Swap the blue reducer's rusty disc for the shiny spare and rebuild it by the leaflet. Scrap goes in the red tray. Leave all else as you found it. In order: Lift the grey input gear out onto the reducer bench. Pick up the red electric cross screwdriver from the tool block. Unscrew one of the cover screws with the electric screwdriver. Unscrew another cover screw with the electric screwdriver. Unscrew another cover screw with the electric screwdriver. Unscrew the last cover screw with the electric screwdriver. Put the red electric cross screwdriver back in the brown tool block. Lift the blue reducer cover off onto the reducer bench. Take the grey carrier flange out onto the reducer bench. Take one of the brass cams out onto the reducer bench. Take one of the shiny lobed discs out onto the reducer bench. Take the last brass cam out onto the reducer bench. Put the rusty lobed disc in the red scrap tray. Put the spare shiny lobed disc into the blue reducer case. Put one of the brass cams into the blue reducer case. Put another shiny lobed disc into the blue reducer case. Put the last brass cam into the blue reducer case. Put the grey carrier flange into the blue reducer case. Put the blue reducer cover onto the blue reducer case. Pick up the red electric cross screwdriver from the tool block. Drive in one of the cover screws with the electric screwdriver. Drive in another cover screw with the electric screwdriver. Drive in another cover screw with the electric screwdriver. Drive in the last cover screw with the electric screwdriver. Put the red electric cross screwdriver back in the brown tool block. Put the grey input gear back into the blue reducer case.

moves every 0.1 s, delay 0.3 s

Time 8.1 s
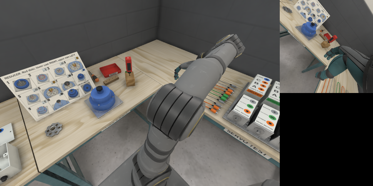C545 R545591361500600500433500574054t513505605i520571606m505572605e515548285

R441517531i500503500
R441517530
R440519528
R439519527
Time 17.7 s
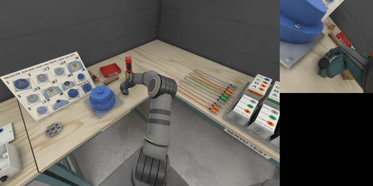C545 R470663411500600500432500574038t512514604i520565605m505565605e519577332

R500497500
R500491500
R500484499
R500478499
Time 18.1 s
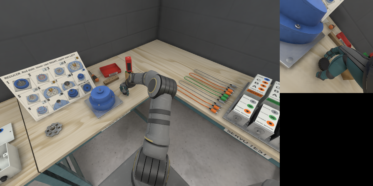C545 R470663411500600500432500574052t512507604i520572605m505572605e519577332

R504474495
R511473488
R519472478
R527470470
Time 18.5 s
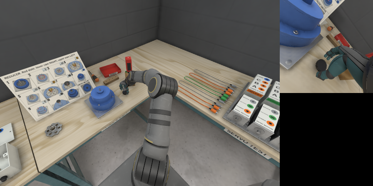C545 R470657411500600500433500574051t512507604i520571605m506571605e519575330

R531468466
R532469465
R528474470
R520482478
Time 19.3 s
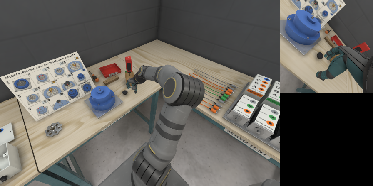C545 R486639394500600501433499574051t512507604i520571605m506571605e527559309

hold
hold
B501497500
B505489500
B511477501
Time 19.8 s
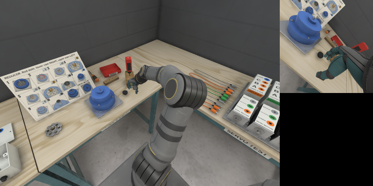C545 R487638392500600500432500574051t512507604i520571605m506571605e528558307

B517466502
B522456502
B526448502
B529442502
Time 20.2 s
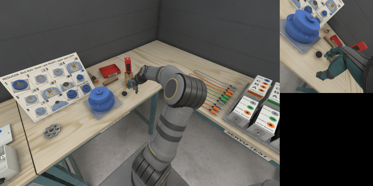C545 R490637396500600500433500574051t512507604i520571605m506571605e531558312

B530439502
B529440502
B527443502
B525449502
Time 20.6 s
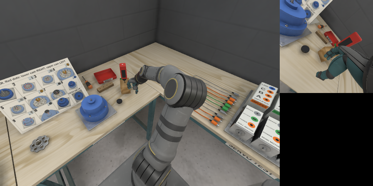C545 R489639398500600500433500574051t512507604i520571605m506571605e530559313

B521457502
B516468501
B510480501
B504491500
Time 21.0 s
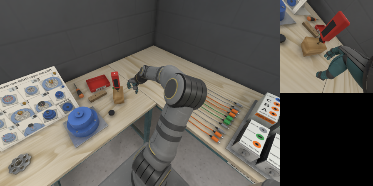C545 R493636399500600500432500574051t512507604i520571605m506571605e533555314

hold
hold
hold
hold
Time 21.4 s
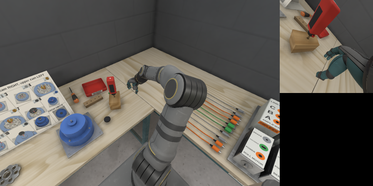C545 R489639394500600500433500574051t512507604i520571605m506571605e530559308

R499494500500499500500t500497501i500503500m500503500
R497486500500498500500t500495501i500505500m500505500
R494471500500496500500
R490459500500493500500
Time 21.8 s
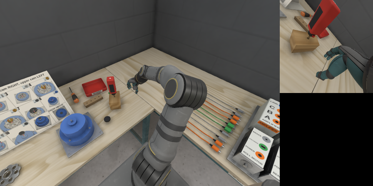C545 R489636395500600500433500575052t512507604i520572605m506571605e529556309

R486447499500489500500
R482442499500485500500
R479443498500482500500
R477449498499479500500
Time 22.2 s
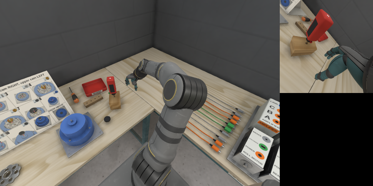C545 R487626395500600500429500571061t512502605i520576605m506576605e528555307

R476459499499478500500
R476469499500477500500
R477478499500477500500
R477484499500477500500
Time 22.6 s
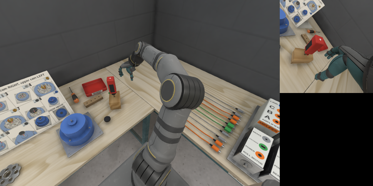C545 R480607394500600500416500554061t512502605i520576605m506576605e526554307

R477490499500477500500
R477495499500477500500
R476499498500477500500
R476502499500478500500
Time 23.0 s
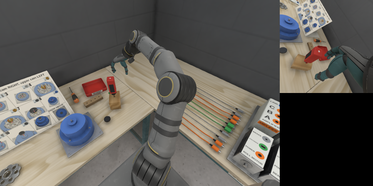C545 R472599393500600500404500528061t512502605i520576605m506576605e525558315

R476505498499479500500
R478507499500481500500
R482507499500485500500
R487505499500490500500
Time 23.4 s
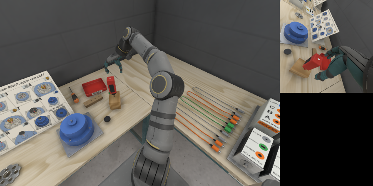C545 R464599393500600500400500501061t512502605i520576605m506576605e521564324

hold
R497501500500498500500
R499500500
hold
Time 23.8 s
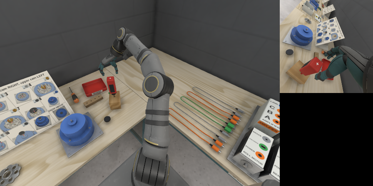C545 R458601392500600500401500484061t512502605i520576605m506576605e516570330

hold
hold
R501506497500501500500i500499500m500499500
R501513494t501503500i500498500m500498500
R501524494500501500500t501515500i500492500m500492499
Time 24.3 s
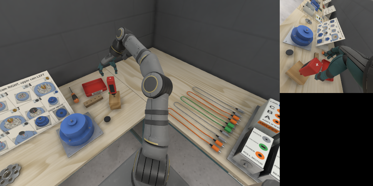C545 R458601392500600500401500483061t512502605i520576605m506576605e515570331

R500532496500501500500t500502500i500497500m500497500
R500538498t500499500
R500539500t500496499i500501500e513507503
R500533500e510508504
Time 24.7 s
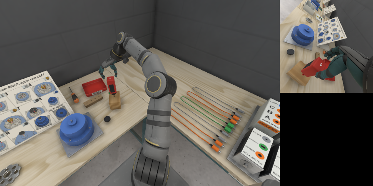C545 R458606391500600500401500484049t513509605i520572605m506572605e518569329

R500525500
R500514500
hold
hold
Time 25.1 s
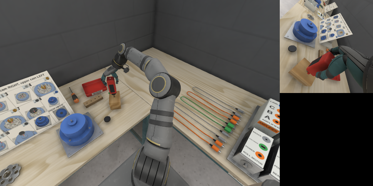C545 R458619391500600500401500485053t513506604i520572605m506572605e522571330

R500500500t500504500i500498500m500497500
Rt500506500i500495500m500495500
R500500500m500495500
Rt500505500i500495500m500495500
Rt500504500i500495500m500495500
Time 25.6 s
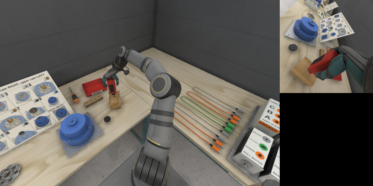C545 R458621391500600500401500485052t513507604i520572605m506572605e522572330

Rt500504500i500495500m500495500
Rt500499500i500498500m500499500
Rt500513498i499494499m500495498
Rt502527493i499488497m499489496
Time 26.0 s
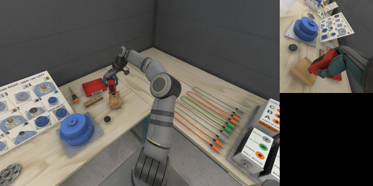C545 R458621391500600500401500485040t513513604i520566605m506566605e522572330

Rt503537487i498483495m499484494
Rt503535488
Rt504535487i499481495m500482494
hold
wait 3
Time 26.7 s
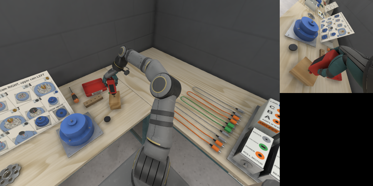C545 R458622391500600500401501485035t513515604i520564605m505564605e522572330

R500493500
R500486500
R499474500
R499464500
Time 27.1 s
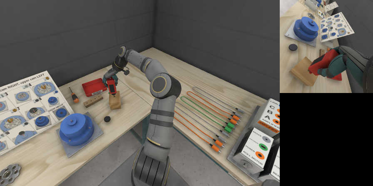C545 R458622391501600500401501485035t513515604i521563605m506564605e522572330

R499455500500501501500
R499454499500503501500
R497465497500509500500
R494479495500514500500
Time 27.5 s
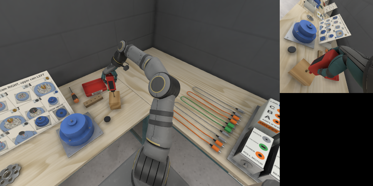C545 R458613391500600500401500485035t513515604i521563605m506564605e521570329

R490490492500519500500
R488493490500522500500
R485494487500523500500
R483495486500524500500
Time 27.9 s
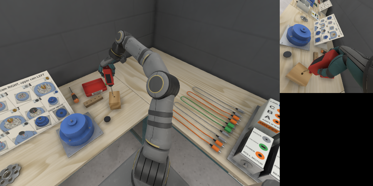C545 R456602390500600500400500496035t513515604i521563605m506564605e519566326

R481497485500524500500
R480497485500524500500
R480497485500523501500
R480496484500523501500
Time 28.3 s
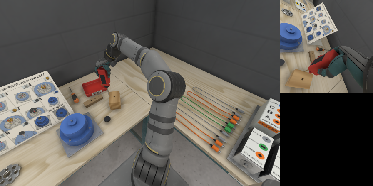C545 R451600385500600500403500524035t513515604i521563605m506564605e519558317

R479497483500523500500t505535487
R479497483500524500500
R478497483500524500500
R479497484500524500500
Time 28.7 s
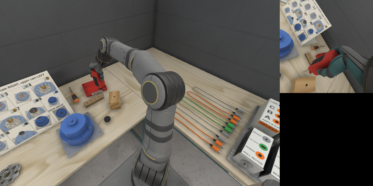C545 R444600380500600500413500550035t513515604i521563605m506564605e514552307

R478497483500523500500
R478497484500524500500
R478498483500524500500
R479498484501524500500
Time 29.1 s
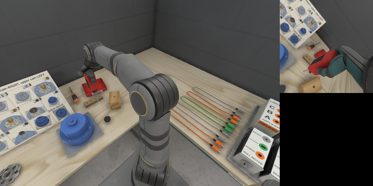C545 R437599374500600500431501572035t514515604i521563605m506563605e507548298

R479498483501524500500
R479498484500524501500
R479499484500524501500
R480500485500524501500
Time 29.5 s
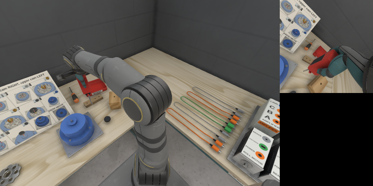C545 R429599369501600500454500589035t514515604i521563605m506563605e503548295

R481500485500524500500
R482500486500524500500
R483500487500524500500
R484501488500523500500
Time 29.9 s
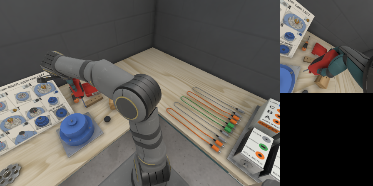C545 R422599363500600500481500598035t515515604i521563605m506563605e499549298

R487504489500522500500
R491507491500519500500
R495511492500514500500
R498512493
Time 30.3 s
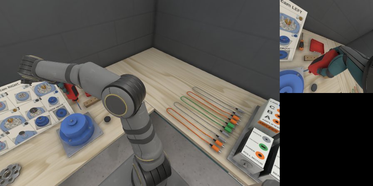C545 R416600358500600500509500600035t515515604i521563605m506563605e491553303

R499510495
hold
hold
hold
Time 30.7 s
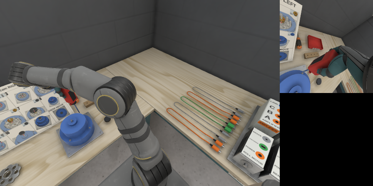C545 R410608353500600500523500597035t515515604i521563605m506563605e482560304

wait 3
R501498501
hold
hold
R502498501
R503499501499501500500
R504499501499501499500
R504500501498501499500e502501505
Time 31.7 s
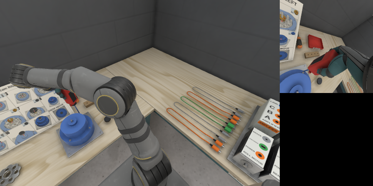C545 R414605355500600500525500597035t515515604i521563605m506563605e485556305

R503500501499500499500
R502499501
hold
hold
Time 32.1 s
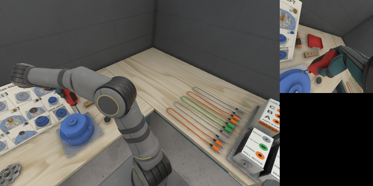C545 R415605355501600499526501597035t515515604i521563605m506563605e485556305

R501502501t502536486
R501505501
R501508501
R500508500
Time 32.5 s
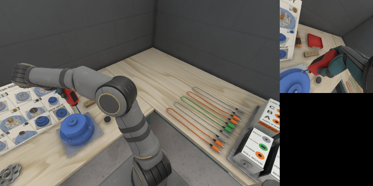C545 R415605355502600498525501597035t515515604i521563605m506563605e485556306

R500508500
R500507500
R501506500
R501506501499500500500
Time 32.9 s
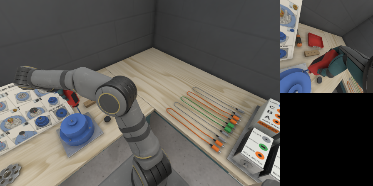C545 R415608355502600498526501597035t513515604i521563605m506563605e485556306

R500506501
R500506501
hold
hold
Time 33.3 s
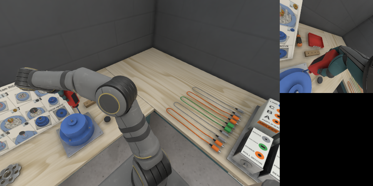C545 R415609356501600499525501597035t513515604i521563605m506564605e485556307

hold
hold
hold
hold
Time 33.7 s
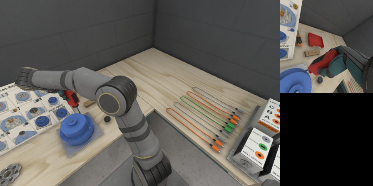C545 R415608356501600498526501597035t513515604i521563605m506563605e485556307

hold
hold
Rt505536487i497481496
hold
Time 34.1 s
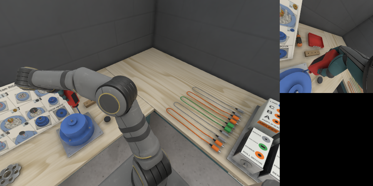C545 R415608356501600498526501597035t513515604i521563605m506563605e485556307

hold
hold
hold
Rt501535487i498481495
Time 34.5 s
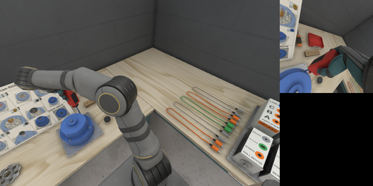C545 R415608356501600499526501597035t515515604i520564605m506563605e485556307

hold
hold
hold
hold
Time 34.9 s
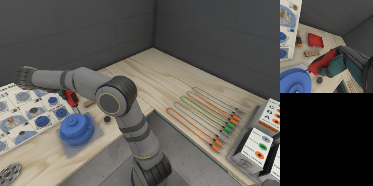C545 R415608356501600499526501597035t516515604i520564605m506563604e485556307

hold
hold
hold
hold
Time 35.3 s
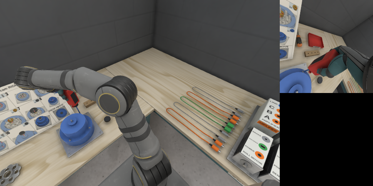C545 R415608356501600499526501597035t515515604i520563605m506563604e485556307

hold
hold
R500505501
R500501501
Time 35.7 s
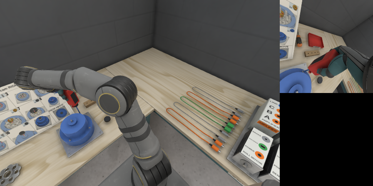C545 R415608356501600499526501597035t515515604i520563605m506563604e485556307

R500498501
R500495502
R500495505
R501495508
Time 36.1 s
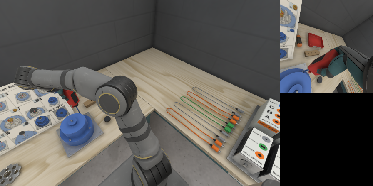C545 R415607356501600498526502597035t515515604i520563605m506563605e485556307

R501496510
R500496510
R496495506
R490494500
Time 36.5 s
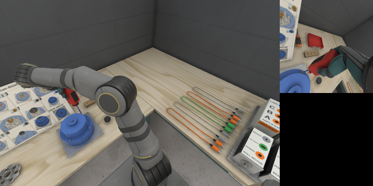C545 R415606357501600498525502597035t514515604i520563605m506563605e485556307

R479493491
R468494484
R460495474
R458498467
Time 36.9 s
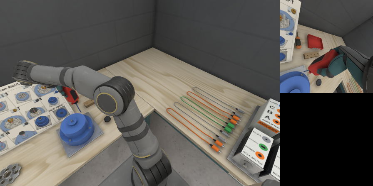C545 R413605359502600498526502597035t514515604i520563605m506563605e484558308

R467500461
R478501461
R490501467
R497501476
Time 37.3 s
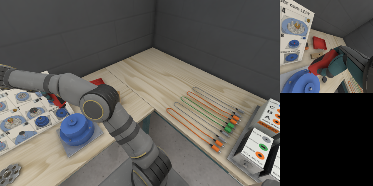C545 R396608347502600498524502597035t514515604i520563605m506563605e469568306

R500500487
hold
R501499499
hold
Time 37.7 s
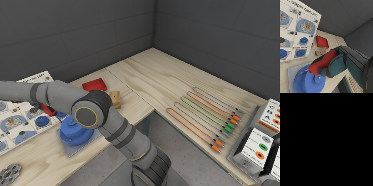C545 R396605339502600498525501597035t514515604i520563605m506563605e468566303

hold
R501503501
R500507501500500501500e503501504
R500509501
R500508501
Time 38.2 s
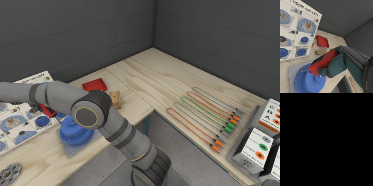C545 R396605338502600498525502597035t514515604i520563605m506563605e469565303

R501507501
R501507501
R501506501
R500507501500499500500
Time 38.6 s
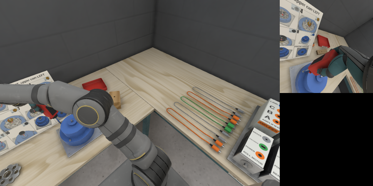C545 R391612336501600498524502597035t514515604i520563605m506563605e466570303

hold
hold
Rt504536487
hold
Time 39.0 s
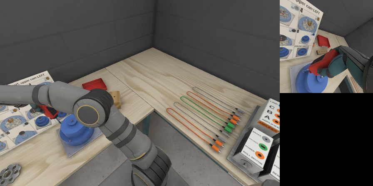C545 R395609338500600498525501597035t514515604i520563605m506563605e469565304

hold
hold
hold
hold
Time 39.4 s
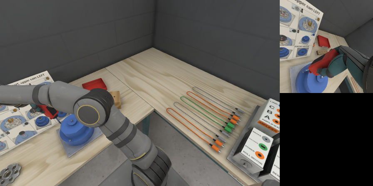C545 R395608338500600499525501597035t515515604i520563605m506563605e469565304

hold
hold
Rt501536487
hold
